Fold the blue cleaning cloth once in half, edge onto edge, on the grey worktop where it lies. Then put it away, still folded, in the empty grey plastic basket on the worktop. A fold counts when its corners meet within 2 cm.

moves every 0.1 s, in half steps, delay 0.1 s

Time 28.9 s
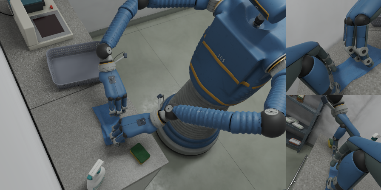C558 R518823420509597476535474410044t526540698i537610700m507610700r478610694e539752562 L526823379476597493593526527044t526460698i537390700m507390700r478390693e661708355

R502508501 L503510499
R502516501 L501518498
R500520500 L500520500
R500520500 L500518500
R503516499 L502516501
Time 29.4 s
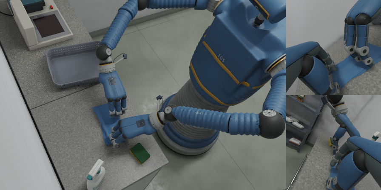C558 R518826420509597476534474410044t526540698i537610700m507610700r478610694e539754561 L526826379476597493593525527044t526460698i537390700m507390700r478390693e660710354

R504510500 L504512502
R504510500
Rt500499501
hold
Rt500498501 Lt502503501
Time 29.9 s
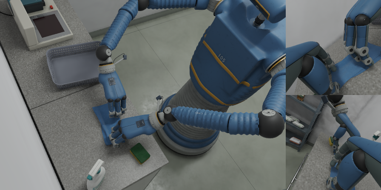C558 R518827421509597477535475410043t526541697i537610700m507610700r478610694e539754560 L526827379476597493593525527042t525458698i537390700m507390700r478390693e660711355

hold
R504510502t500497501 L503510499t502504501
L504510497
R503510506 L506510497
R503510506t500496501 L507510495
R502510508 L507510495t501504501
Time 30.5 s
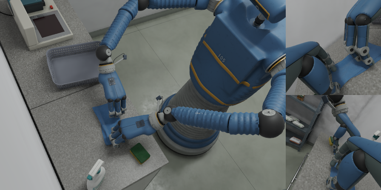C558 R517827421509597477535475409042t527542698i537610700m507610700r478610694e539754560 L526827379476597493593525527042t527459698i537390700m507390700r478390693e660711355

R502510508t500494501 L507510495t501505501
R502508508 L507510495t500505501
R502508508t499492502 L507510495t499506501
Rt499490502 Lt497506501
R503508506t500489502 L506510497
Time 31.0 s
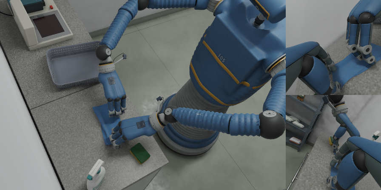C558 R517827422509597476535475410039t526545697i537610700m507610700r478610694e539754561 L527827378476597494593525527042t530458698i537390700m507390700r478390693e661711354

Rt500488502 Lt496507501
Rt500487502 Lt495507501
Rt500486502 Lt494508501
Rt500486502 Lt494508500
R502508505t500485502 L507510495t494508500
R501508507 L507508495t495508501
R502508510t500486501 L508506493t495508501
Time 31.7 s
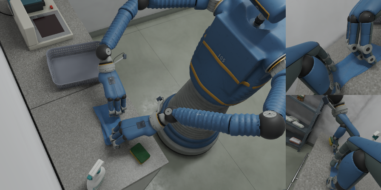C558 R517827422509597476535474410042t526542698i537610700m507610700r478610694e539754562 L527827378476597494593525527043t527459697i537390700m507390700r478390693e661711354

R502506510t500486501 L508506493
R502506510 L508506493
R500506509 L508504493
hold
R501506507t500491501 Lt497506501
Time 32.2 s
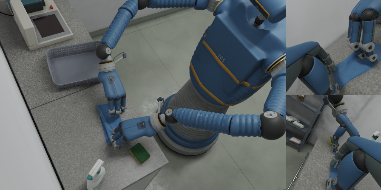C558 R517826423509597476535474410047t527537698i537610700m507610700r478610694e539754562 L527826377476597493593525527045t525461698i537390700m507390700r478390693e661711353

hold
Rt499492502 L505506498499500502500t498505501
Rt499493502
Lt499504501
Rt499494501
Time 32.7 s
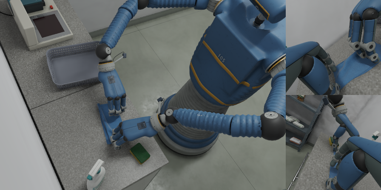C558 R517826423509597476535475410047t526537699i537610700m507610700r478610694e539753563 L527826377475597493593526527046t525462698i537390700m507390700r478390693e662711353

R502506505 L504504497t499504501
R502498505t500495500 L504496497t499503501
R501486503 L504484497t499503501
R499470502500500500500t500495500 L505468498
R495456497502500501500t500498500e499486477 L505448498t501500500
R483452489512502504500t500504500e499470447 L507430490t501497499
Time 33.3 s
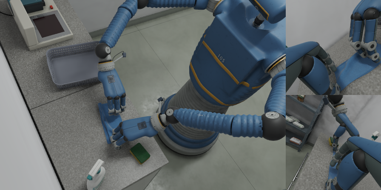C558 R516824423509597476534475410051t526533699i537610700m507610700r478610694e539753563 L528824376475597493593526527048t525464699i537390700m507390700r478390693e663710353

R468458479522502510500t500506499e502456412 L509422482t502496499
R453466468530502512500 L511420474
R449472464534502513500 L513422471
R457478470527502512500t500501500 L511436476e509450516
R472482480519504510500t500501500 L508452484
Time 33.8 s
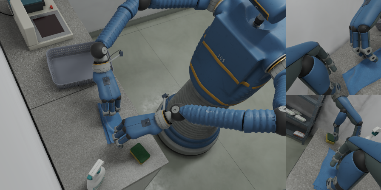C558 R508817419504600493535492407045t526539698i537610700m507610700r478611694e539743548 L529808372475596493593526527044t526461698i537390700m507390700r478390693e669699353

R486488492511502508500 L506474494
hold
hold
L501498503
hold
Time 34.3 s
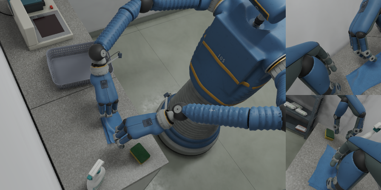C558 R505816417500600500534500406045t526540698i537610700m507610700r478611694e541738538 L530804370475597493593526527044t526461698i537390700m507390700r478390693e671693354

hold
R505506503
R507518504500498500500
R510536503500496500500
R510546503498494499500 L504498502
R508546502
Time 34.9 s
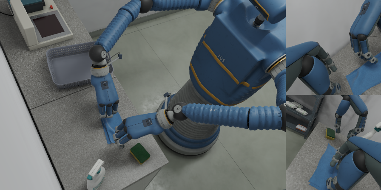C558 R505819417500600500535500406045t526540698i537610700m507610700r478611694e541739538 L530804370475597493593526527044t526461698i537390700m507390700r478390693e671693355

R505536503
R504528502
R504524502e508532472
R504522502
R504518502
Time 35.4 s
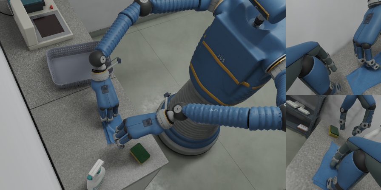C558 R506827417501600500537499407045t526540698i537610700m507610700r478611694e542744537 L530804370475597493593526527044t526461698i537390700m507390700r478390693e671693354

R503512504
R503510504
Rt500504500i500496500m500496500r500495500
Ri500495500m500495500
Rt500505500i500495500m500495500r500495500
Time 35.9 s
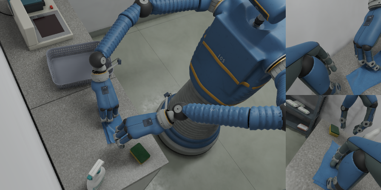C558 R506829417500600499537499407043t526540698i537609700m507609700r478609694e542745537 L530804370475597493593526527044t526461698i537390700m507390700r478390693e671693355

Rt500504500i500495500m500495500r500495500
Rt500504500i500495500m500495500r500495500
Rt500504500i500495500m500495500r500495500
Rt500505500i500495500m500495500r500495500
Rt500505500i500495500m500495500r500495500
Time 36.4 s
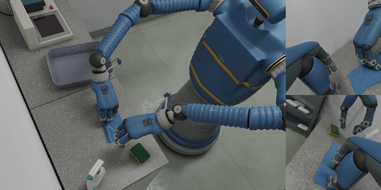C558 R506829417500600500537500407030t526545698i537601700m507601700r478601694e542745537 L530804370475597493593526527044t526461698i537390700m507390700r478390693e671693355

Rt500505500i500495500m500495500r500494500
Rt500505500i500495500m500495500r500494500
Rt500505500i500495500m500495500r500494500
Rt501505500i500495500m500495500r500494500
Rt501506500i500495500m500495500r500494500
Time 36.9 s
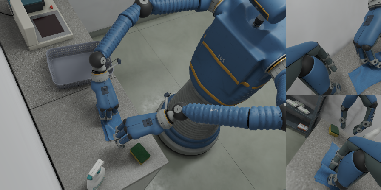C558 R506829417500600500537500407015t526551698i537593700m507593700r478591694e542745537 L530804370475597493593526527044t526461698i537390700m507390700r478390693e671693355

Rt501506500i500495500m500495500r500494500
Rt500506500i500494500m500495500r500494500
Rt500506500i500494500m500494500r500495500
Rt500506500i500494500m500494500
Rt501507498i500495498m500498499
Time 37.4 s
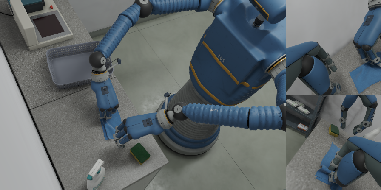C558 R506829417500600500537500407001t526558699i537585700m507584700r478582694e542745537 L530804370475597493593526527044t526461698i537390700m507390700r478390693e671693355

Rt502519495i499488496m501495498
Rt503529490i498482493m501493496
Rt504530489i498481493m501492496
hold
hold
hold
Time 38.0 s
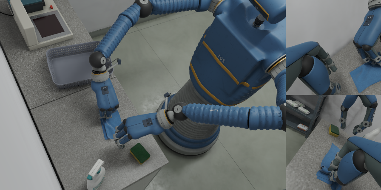C558 R506829417500600499537499407000t525561698i537583701m508582699r478581694e542745537 L530804370475597493593526527044t526461698i537390700m507390700r478390693e671693355

R503498504
R503482504
R504454500
R505420498
R505394496e506460476 Le484506505
R506386497e505458473
R506386497e507462470
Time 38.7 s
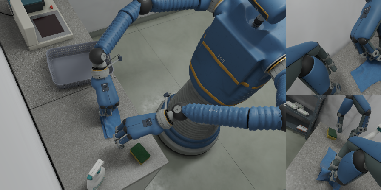C558 R506819416500600499537499407000t525561698i537583701m508582699r478581694e541739538 L530804370475597493593526527044t526461698i537390700m507390700r478390693e671693354

R503388499
R501384503
R498382508
R495374513
R494370520e514452469
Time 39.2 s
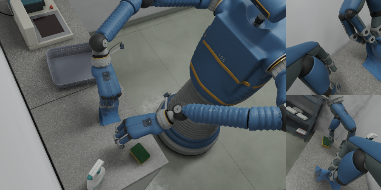C558 R506795416500600499537499407000t525561698i537583701m508582699r478581694e542727538 L530804370475597493593526527044t526461698i537390700m507390700r478390693e670693354

R492376523
R492388523
R493414517
R496440512
R501470507
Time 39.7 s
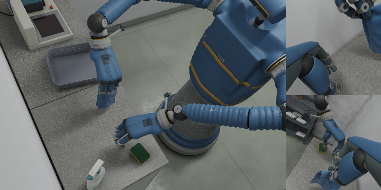C558 R504770419500600499537499407000t525561698i537583701m508582699r478581694e544716538 L530804370475597493593526527044t526461698i537390700m507390700r478390693e671693354

hold
R503496504502500501500
hold
hold
hold
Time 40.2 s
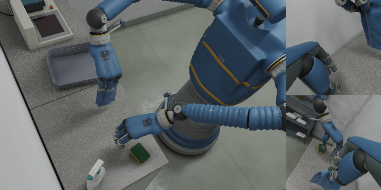C558 R504766420500600499537499407000t525561698i537583701m508582699r478581694e544713537 L530804370475597493593526527044t526461698i537390700m507390700r478390693e671693354

hold
R504498505
hold
hold
hold
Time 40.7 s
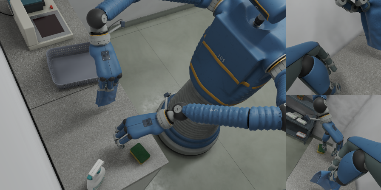C558 R504766420500600500537500407000t525561698i537583701m508582699r478581694e544713537 L530804370475597493593526527044t526461698i537390700m507390700r478390693e671693354

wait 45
R497492510500504500500
R487484516498510499500
R471472528496520500500
R456460540492528498500
R443454551491536500500e492494553
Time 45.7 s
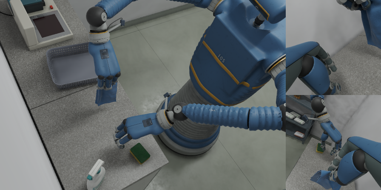C558 R502765422500600499532499405000t525561698i537583701m508582699r478581694e544712540 L530804370475597493593526527044t526461698i537390700m507390700r478390693e671693354

R438452557489540499500e491498559
R435462558489542499500e492500562
R433470557488544501500e492498562
R433480557490544502500e496496562
R436486556490544502500e497500557
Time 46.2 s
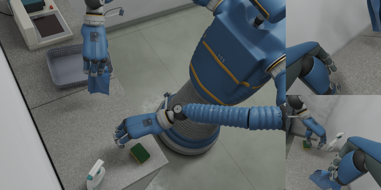C558 R488756432500600492503492400000t524561698i536583701m508582699r478581694e542709557 L530804370475597493593526527044t526461698i537390700m507390700r478390693e671693354

R436490556492544502500e499500552
R436492556491542504500
R436496556491542504500
R437496555491542504500
R437496555494544503500
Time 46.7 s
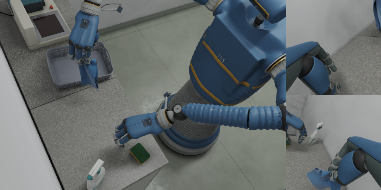C558 R473755444495599487471486405000t524561698i536583701m508582699r478581694e542707573 L530804370475597493593526527044t526461698i537390700m507390700r478390693e671693354

R438496553494544503500e506490523
R435496554494544506500e503490515
R438496553494544506500e503490511
R437496555496544507500
R438496553497544505500
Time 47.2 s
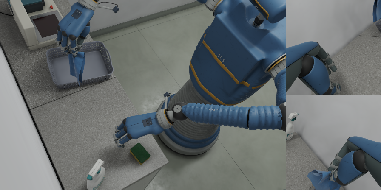C558 R457755455489598484442481421000t524561698i536583701m508582699r478581694e545703582 L530804370475597493593526527044t526461698i537390700m507390700r478390693e671693354

R436498552497544505500
R437508550497544505500e501488480
R437528550498544508500e496500478
R440550549498542508500e493510476
R448572542500538509500e488520471
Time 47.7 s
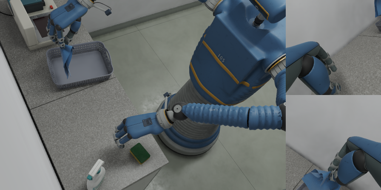C558 R442757467482597486420477445000t524561698i536583701m508582699r478581694e547699584 L530804370475597493593526527044t526461698i537390700m507390700r478390693e671693354

R459584535500530509500e486528472
R474574523501520507500
R486552513500512504500
R497526505501506503500
R502508501
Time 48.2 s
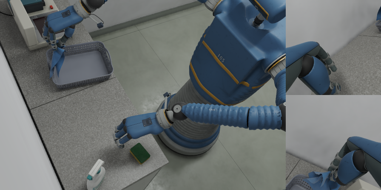C558 R432772474475596489411473463000t524561698i536583701m508582699r478581694e545702583 L530804370475597493593526527044t526461698i537390700m507390700r478390693e671693354

hold
hold
hold
hold
hold
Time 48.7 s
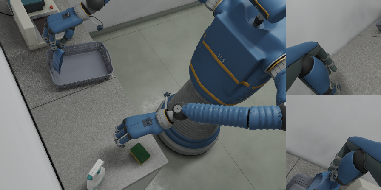C558 R432774474474596489411472464000t524561698i536583701m508582699r478581694e545702583 L530804370475597493593526527044t526461698i537390700m507390700r478390693e671693354

R505496498
hold
hold
hold
hold
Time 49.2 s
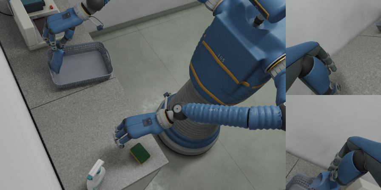C558 R432774474474596490411472464000t524561698i536583701m508582699r478581694e545702583 L530804370475597493593526527044t526461698i537390700m507390700r478390693e671693354

hold
hold
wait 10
R504506500
R506520501
R511544501
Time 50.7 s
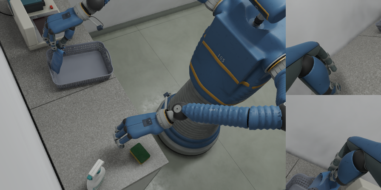C558 R432774474474596490411472464000t524561698i536583701m508582699r478581694e545702583 L530804370475597493593526527044t526461698i537390700m507390700r478390693e671693354

R520562506
R538568514502502496500e491532504
R558566520503500495500
R572558527502500492500
R578556528504500488500
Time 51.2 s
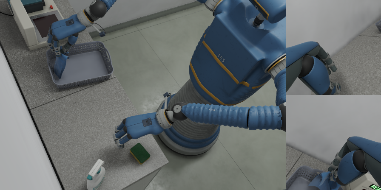C558 R437787476475596490410473464000t524561698i536583701m508582699r478581694e544706586 L530804370475597493593526527044t526461698i537390700m507390700r478390693e671693354

R580556529505500487500
R580560529506500485500 L503498499
R579562531507500483500
R579562531507498483500e499520515
R579560531507498483500
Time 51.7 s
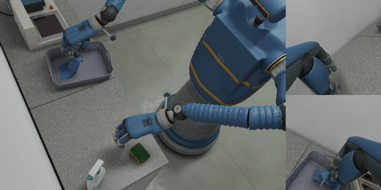C558 R453800482482598492409480464000t524561698i536583701m508582699r478581694e546708595 L530804370475597493593526527044t526461698i537390700m507390700r478390693e671693354

R579562531508498484500
R579560531507500483500
R575560529507500483500
R565554523506500485500
R551548518506500489500
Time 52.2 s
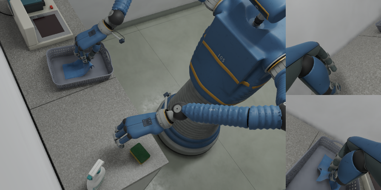C558 R470813489492600496408491463000t524561698i536583701m508582699r478581694e547711601 L530804370475597493593526527044t526461698i537390700m507390700r478390693e670693354

R535542514505500491500
R525540509505500491500e489520483
R517534507
R514528503503500495500
R510516503t504518493i500493496m500500498r500506500
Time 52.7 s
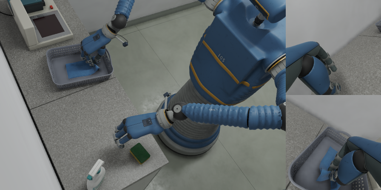C558 R477824492498600499407498463000t524561698i536583701m508582699r478581694e546714602 L530804370475597493593526527044t526461698i537390700m507390700r478390693e670693354

R506504501501500498500t503498498i500510501m499513500r500510499
Rt502484500i500520500m500522501r500516500
Rt502480501i500521499m500520500r500520500
Rm500512500
Rt500495500i500505499m500504500r500508500
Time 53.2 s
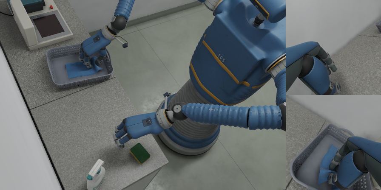C558 R478826493500600500407500463027t526549698i537601700m507602699r478598694e546714602 L530804370475597493593526527044t526461698i537390700m507390700r478390693e670693354

hold
hold
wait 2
R503484499t500496500i500504500m500504500r500505500
R503468499
R503440499t500497500r500503500
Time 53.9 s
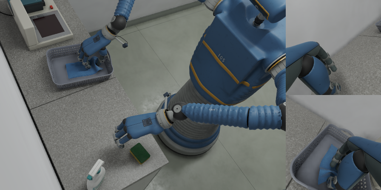C558 R478825493500600500407500463041t526541698i537608699m507608699r478609694e546714602 L530804370475597493593526527044t526461698i537390700m507390700r478390693e670693354

R504416500
R505400503
R506392506t500495500i500505500m500505500r500505500e513466509
R510392515t500487500i500513500m500513500r500513500e515472515
R515390524
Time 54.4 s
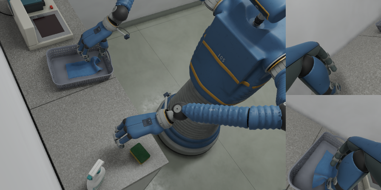C558 R479808493499600500407499463050t526537698i537613699m507613699r478614694e549707605 L530804370475597493593526527044t526461698i537390700m507390700r478390693e670693354

R522388539
R527384551
R531390560
R531402557e528490545
R526426545
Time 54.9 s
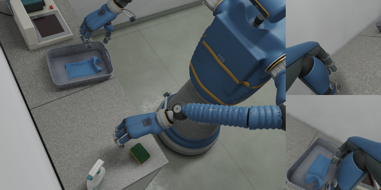C558 R483784503498600499407498463070t526527698i537623699m507623699r478624694e557702617 L530804371475597493593526527044t526461698i537390700m507390700r478390693e670693354

R517450532
R509472516
hold
hold
hold
